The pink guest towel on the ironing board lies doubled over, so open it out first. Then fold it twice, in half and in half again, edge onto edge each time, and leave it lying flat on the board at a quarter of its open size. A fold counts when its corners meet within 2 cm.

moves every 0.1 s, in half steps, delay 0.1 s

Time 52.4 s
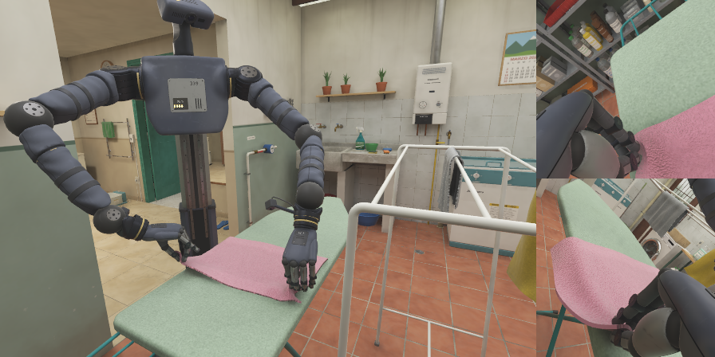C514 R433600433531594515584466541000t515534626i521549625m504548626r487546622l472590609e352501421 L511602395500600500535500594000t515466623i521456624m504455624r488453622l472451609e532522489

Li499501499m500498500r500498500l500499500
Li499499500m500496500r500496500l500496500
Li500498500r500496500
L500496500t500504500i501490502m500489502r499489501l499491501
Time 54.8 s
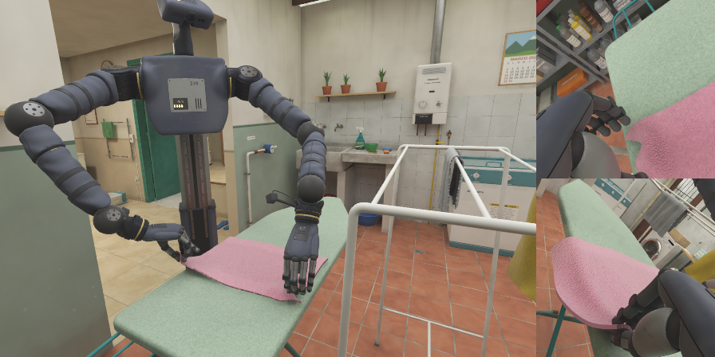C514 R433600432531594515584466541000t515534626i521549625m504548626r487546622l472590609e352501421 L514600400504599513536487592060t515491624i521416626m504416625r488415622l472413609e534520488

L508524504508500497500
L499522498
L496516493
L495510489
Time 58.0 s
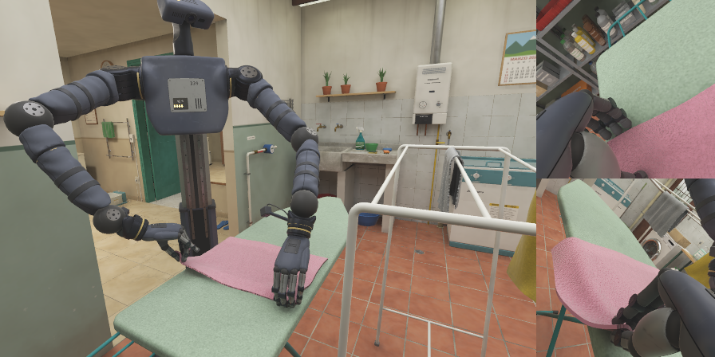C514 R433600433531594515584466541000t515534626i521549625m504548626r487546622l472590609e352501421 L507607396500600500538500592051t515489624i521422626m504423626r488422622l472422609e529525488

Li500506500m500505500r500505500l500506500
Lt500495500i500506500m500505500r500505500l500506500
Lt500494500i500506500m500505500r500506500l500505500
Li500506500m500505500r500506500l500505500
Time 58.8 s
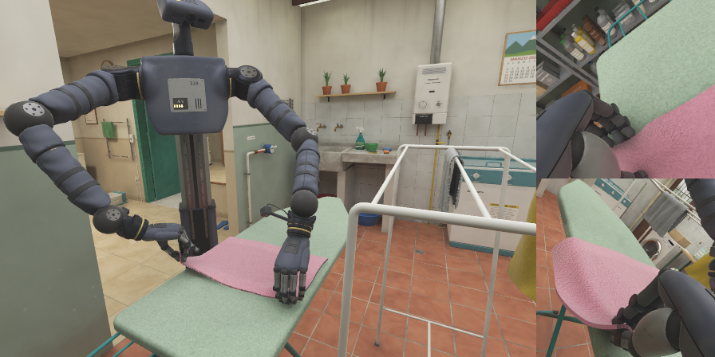C514 R432600433531594515584466541000t515534626i521549625m504548626r487546622l472590609e352501421 L507607396500600500538500592038t515489625i521436626m504435626r488436622l472436609e529525488

L500502500i500507500m500506500r500506500l500505500
Li500507500m500506500r500506500l500505500
Li500507500m500506500r500506499l500505500
Li500507499m500506499r500506499l501505500
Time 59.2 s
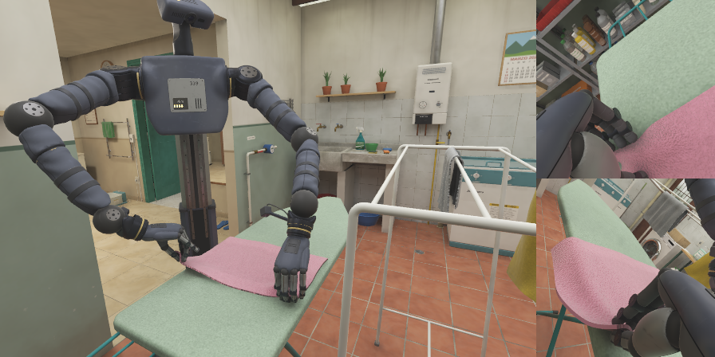C514 R433600433531594515584466541000t515534626i521549625m504548626r487546622l472590609e352501421 L507607396500600500538500592031t515489624i521444626m504442626r488442622l472442609e529525488

Li500508499m500506500r500506500l501505500
Li500507499m500506500r500505500l500505500
Li500505499m500506500r500505500l500505500
Lm500506499r500506500l500505500
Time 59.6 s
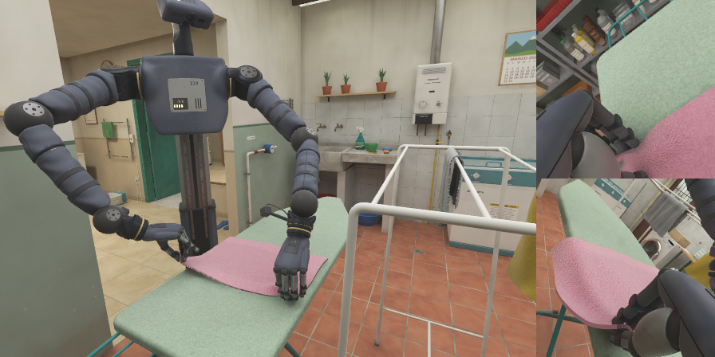C514 R432600433531594515584466541000t515534626i521549625m504548626r487546622l472590609e352501421 L507607396500600500538500592024t515490625i521452625m504449626r488449622l472448609e529525488

Lt500486499i499502499m500502498r500504500
Lt500481498i499505498m500503498
Lt500481498
Lm500503499
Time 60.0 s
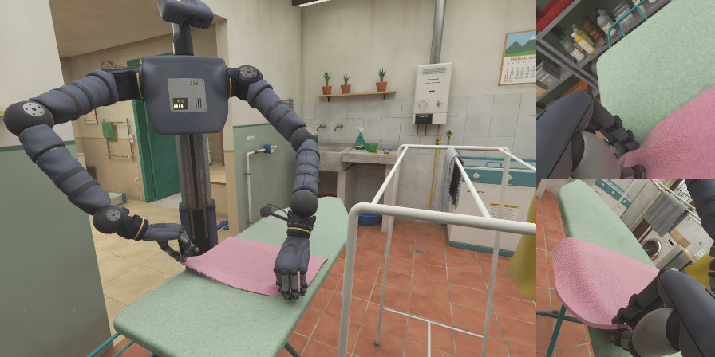C514 R433600433531594515584466541000t515534626i521549625m504548626r487546622l472590609e352501421 L507607396500600500538500592010t515478624i521455624m504452625r488453622l472451609e529525488

Lt500490499m500504499
hold
Lt500490499
hold
Lt500490498
hold
L500496500
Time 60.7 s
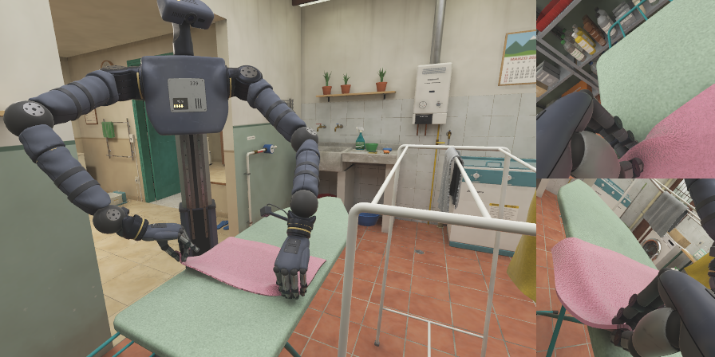C514 R433600433531594515584466541000t515534626i521549625m504548626r487547622l472590609e352501421 L507607396500600500538500592006t515475624i521454624m504453625r488453622l472451609e529525488

L500488500
L500476500
L500470500
L500478500
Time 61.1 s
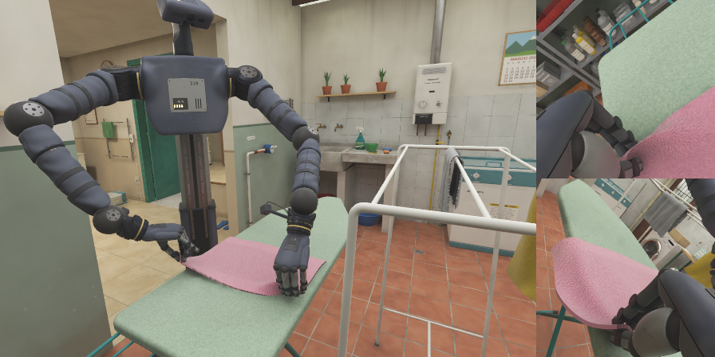C514 R433600432531594515584466541000t515534626i521549625m504548626r487546622l472590609e352501421 L506604396500600500538500592005t515474624i521454624m504454625r488453622l472451609e531523489

hold
hold
hold
hold
hold
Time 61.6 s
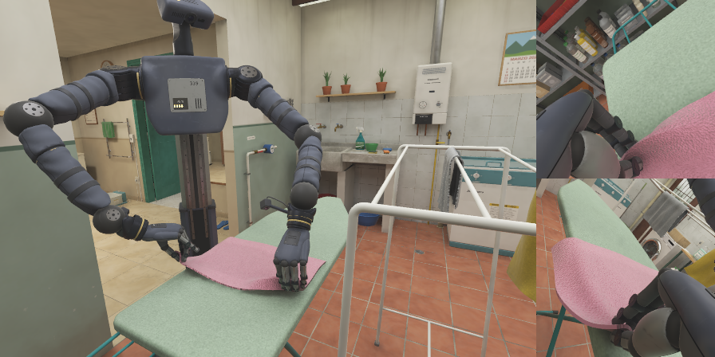C514 R433600432531594515584466541000t515534626i521549625m504548626r487546622l472590609e352501421 L507602396500600500538500592004t515473624i521454624m504454625r488453622l472451609e532523489

hold
R503492505498498504500 L502490503497502499500
R508482512496494508500 L506478508496502501500
R517466525493490512500 L512464518492500503500
R526454538491486516500 L520452530489498505500
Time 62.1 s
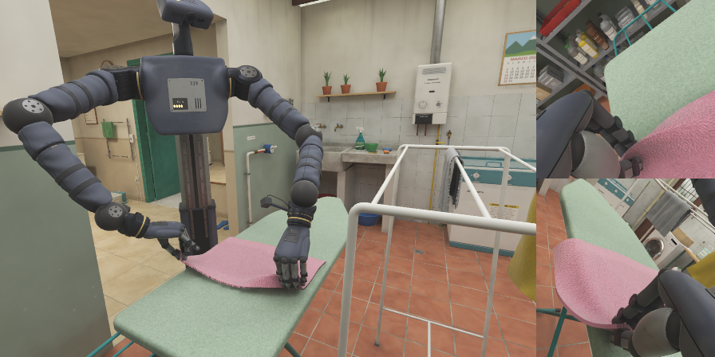C514 R433597434527595514584470544000t515534626i521549625m504548626r487546622l472590609e354495418 L507599397499600498539502592004t516473624i521454624m504454625r488453622l472451609e535522493

R534446550491482518500 L526446538483498507500
R536446557489478519500 L527448544481498508500
R536458560486478519500 L530460548481496508500
R535470559485478520500 L529470546482496510500
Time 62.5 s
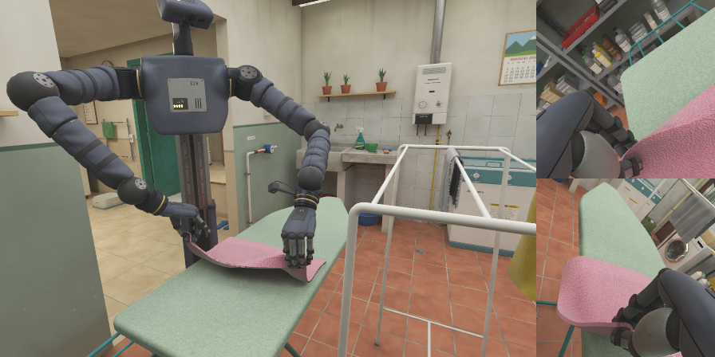C514 R440587444513599509580484557000t515534626i521549625m504548626r487546622l472590609e371479414 L512588405495599485537515592004t516473624i521454624m504454625r488453622l472451609e545517508

R527484551486480519500 L524486539484498508500
R525496544487484516500e591466513 L521496531486498505500e520480537
R522504540489486512500e573484516 L517504529489498505500e516482530
R522506536490486509500e566492518 L515508526489500505500e509490528
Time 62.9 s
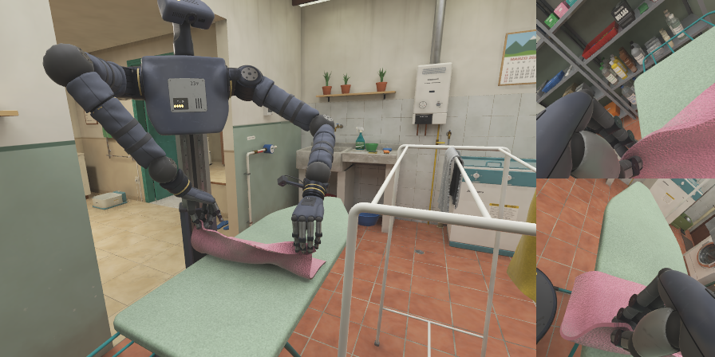C514 R445584455499600499573501568000t514534626i521549625m504547626r487547622l472590609e392470416 L518585412491596474534528590004t515473624i521453624m504454625r488453622l472451609e550513517

R518512534491488511500e561498519 L514514524491500504500e500504529
R520514533491488508500e559504520 L514516524491498504500
R520518537491488508500e566506526 L517520525491498504500
R522526540490486509500e562516528 L519528528488498503500e483530528
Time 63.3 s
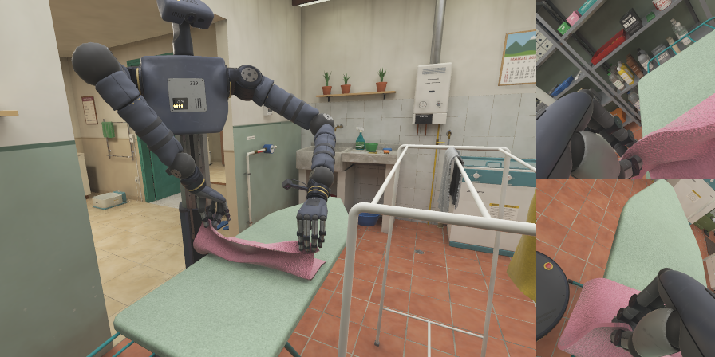C514 R449587462493599492565511575000t514534626i521549625m504547626r487546622l472590609e405471421 L521588417488594467532535588004t515472624i521453624m504453625r488453622l472451609e548518525

R525532544488484511500e563526532 L520532533486498505500e445566559
R524534542488486508500e557530534 L524536532485496503500e430582564
R520532537490486507500e547532531 L522544540489496502500e430576557
R517528532493488504500e529536521 L519532528491498501500e449548532
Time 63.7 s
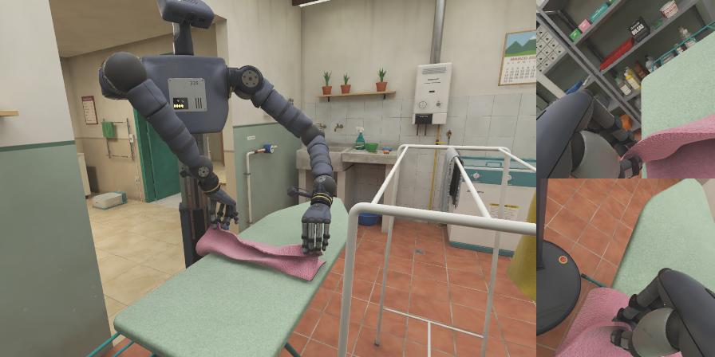C514 R454593470488598483556521580000t514534626i521549625m504547626r487546622l472590609e417477428 L525594423486590458529544585004t515472624i521453624m504453625r488453622l472451609e537530535

R515528529495490503500e515542514 L513528520492498503500e461534517
R514526524495490503500e505546511 L511528517494498502500e466528511
R513524520494492502500e501544509 L510526515496498501500
R508518516496494501500e500534507 L508518512
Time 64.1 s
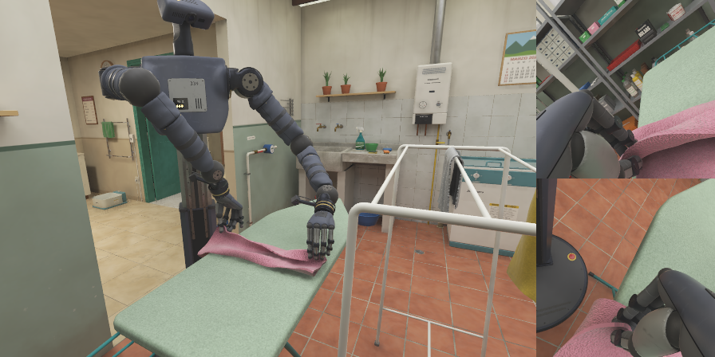C514 R457599476486597478548526583000t514534626i521548625m504547626r487547622l472590609e419486430 L528600427485587454528549583004t515472624i521453625m504453625r488453622l472451609e529537538

R505510511498496501500e498524504 L504510509498500501500
R502504506e494510499 L501504504498500501500
hold
hold
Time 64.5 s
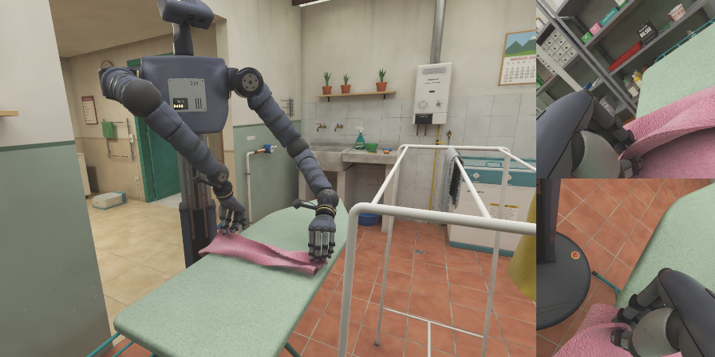C514 R458601478486596476546528584000t514534626i521548625m504547626r487546622l472590609e418489431 L529602429485587452527550582004t515472624i521453624m504453625r488453622l472451609e528538539

hold
hold
R500500500i499494498r500501500 Ll500499500
Rt501504498i500505501m500508501r499510502e497506499 Lt500501500i501494502m500492502r499490502l497491503
Rt501486500i501527504m499525502r498527502e489510495 Lt500513501i501473504m500473503r498475502l497477503
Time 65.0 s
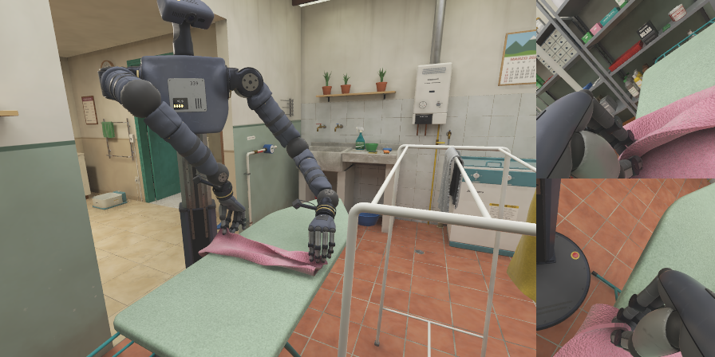C514 R458601478486596476546528584000t514534626i521549625m504547626r488547622l472590609e418490431 L529602429485587452527550582004t515472624i521453625m504453625r487453622l472451609e528538539

Rt501473499i500537501m500535501r498537501 Lt500521501i500465502m500462502r498462500l500463500
Rt500471500i500529500m500533499r500529499 Lt500520500i499469499m501471499r500471499l501472498
Ri499516497r500518498l501500500 Lt500512500i499481498m501486498r502485498l502483497
Ri500508498r501508498 L501500502t500508500i500489498m500492498r502492498l502492498
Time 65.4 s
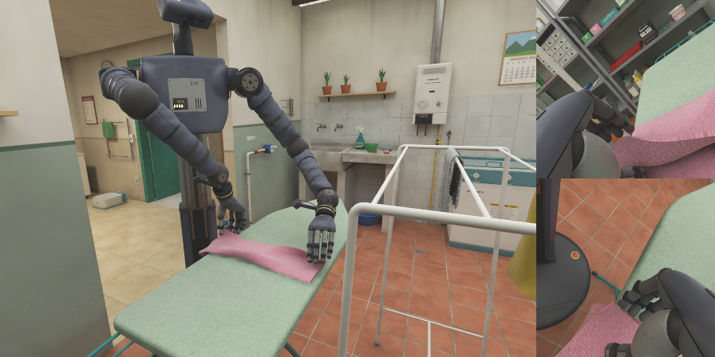C514 R458601478486596476546528584059t515510625i521583627m504583626r486583623l472590609e417491430 L528602429485587452527550582056t515489624i521420627m504417627r486416623l471416611e528538539

Rt500498499r501505499 Lt500507500i500495499m500495499
Lt499508499
Rr501501500 Lt499508499i500499499r500499500
Lt499508499
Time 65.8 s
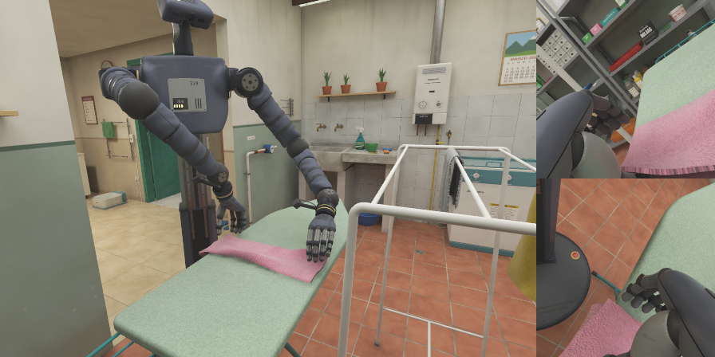C514 R458601478486596476546528584068t515506624i521589626m504588626r487589622l473590609e417491430 L529602429485587452527550582065t515492624i521412626m504412625r487411621l472410609e528538539

R501498502e493506497 L501500502t499508500
R502496503e489508495
R502496503e489508495 L502498503t499508500
R502496503e491510497 L501498504t499507499
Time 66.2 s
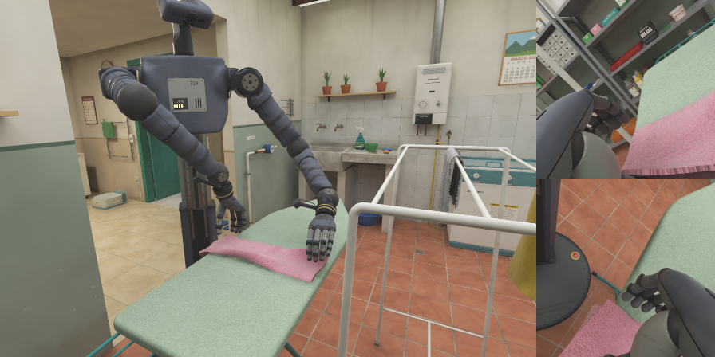C514 R459601478486596476546528584068t515506624i521589626m504588626r488589622l473590609e415492429 L529602429485587452527550582068t515495625i521412625m504412625r487411621l472410609e528537539

R502494503e488512496 L501496504
R503494505e488512496 L502492503t500504499
R503494508e491510497 L502490503
R503492508e492510498 L501490502t500499500
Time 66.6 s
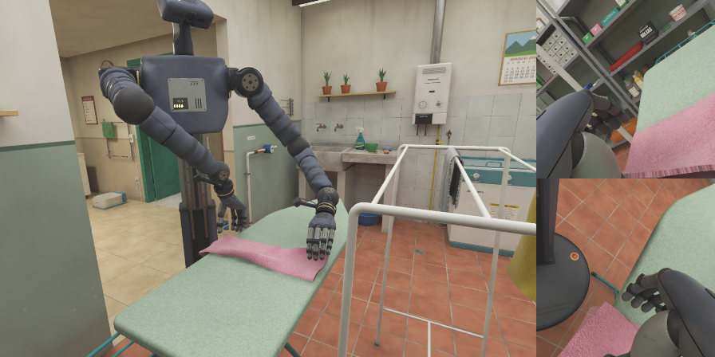C514 R459600479486596476546528584068t515506624i521589626m504588626r488589622l473590609e413494429 L529600430485587453527550582073t514500624i521412625m504412625r487411621l472410609e529536540

R503490508e492510498 L499488503t501496501
R506490508e492510498 L501486504t501495501
R504490507502504499500e488512496 L503488508504500499500
R503488501503508498500e477512491 L504486509508498497500
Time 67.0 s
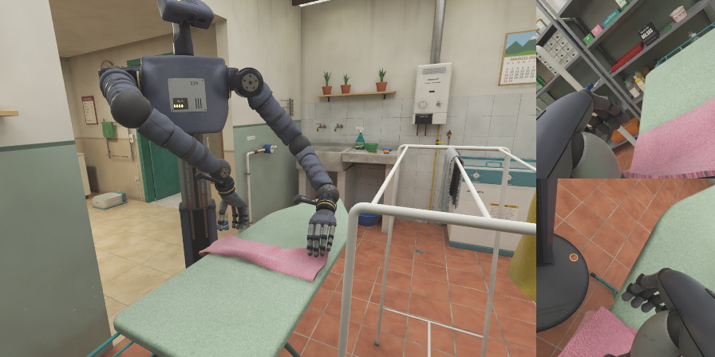C514 R460598481486596476547527584068t515506624i521589626m504588626r488589622l473590609e411497428 L529598430485587453527550582070t515496624i521412625m504412625r487411621l472410609e532534542

R505482497505516497500e465518487 L506480515515496494500t500499500
R509476496506522494500e454524485 L505476521522494493500
R509478496507522493500e456526489 L507474522521494495500
R508480497507520496500e458524492 L503476519519494497500
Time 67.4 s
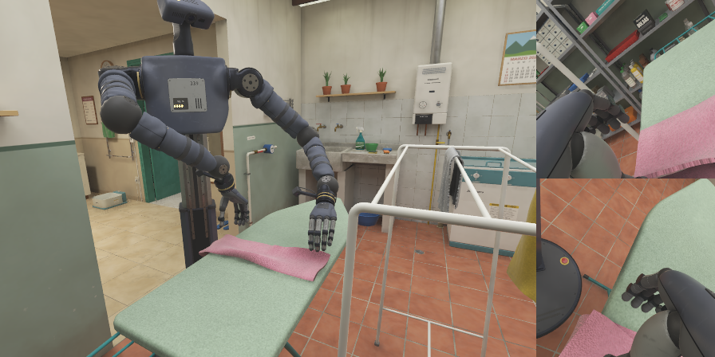C514 R462594481487597482558523578068t515506624i521589626m504588626r488589622l473590609e402501425 L531594434490592463526538589068t515495625i521412625m504412625r487411621l472410609e545519542

R506482498505518497500e465522495 L502480518517496496500
R505486497505514497500e472520497 L502484513512498497500
R503492498502510496500e477516498 L503492515511498498500
R502494499e488510501 L506496513506498498500
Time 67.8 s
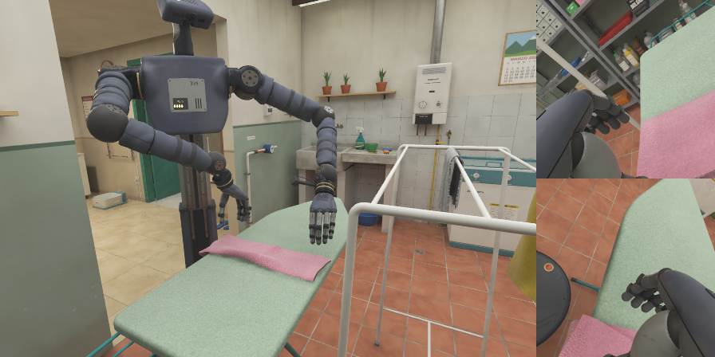C514 R463590480488598487567518572068t515506624i521589626m504588626r488589622l473590609e396505425 L531590438493596473524528593068t515495625i521412625m504412625r487411621l472410609e556501534

hold
R498500501500500500500 L496502505501500502500
hold
R500500500
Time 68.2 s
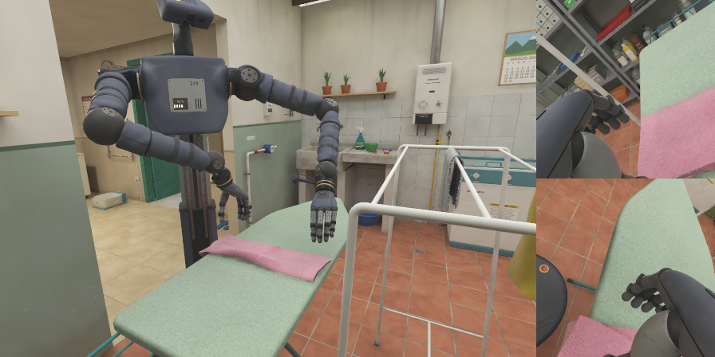C514 R463590480488598487568517571068t515506624i521589626m504588626r488589622l473590609e395506425 L532590439494596474523526594068t515495625i521412625m504412625r487411621l472410609e557499533

R500500500e480532509
Re459564521
Re452578532
Re455576540
